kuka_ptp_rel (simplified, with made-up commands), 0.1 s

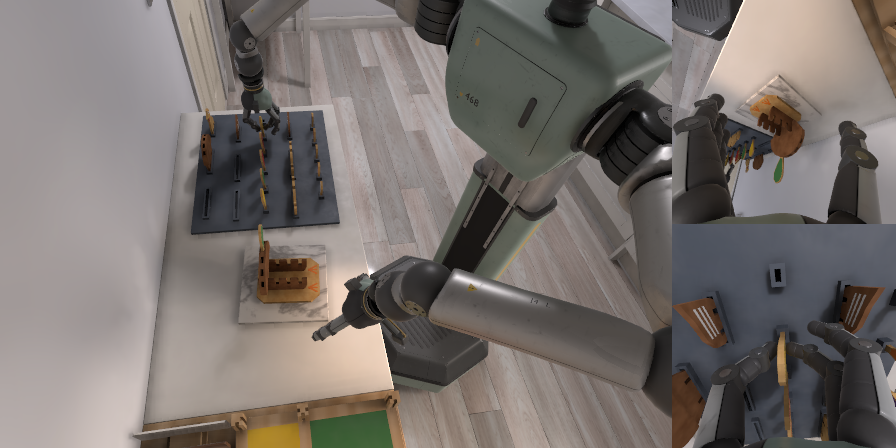R joints 89 84 -123 82 -59 6 -66, 351 -628 63, -5 3 -100, -90 42 6, 7, tips 0 -15 145, 23 35 147, 0 9 143, -23 34 147. L joints 94 43 -110 112 -47 0 -9, 503 84 184, 10 -41 -91, 97 24 0, 126, tips 0 76 145, 23 -74 147, 0 -74 147, -23 -74 147. Torso joints 831. Base. Camera 725 344 954, -34 -48 -81, -84 53 4

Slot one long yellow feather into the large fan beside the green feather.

R: GRIP(0.1)
R: SET_middle({middle_x 0.0, middle_y -2.5, middle_z -0.7})
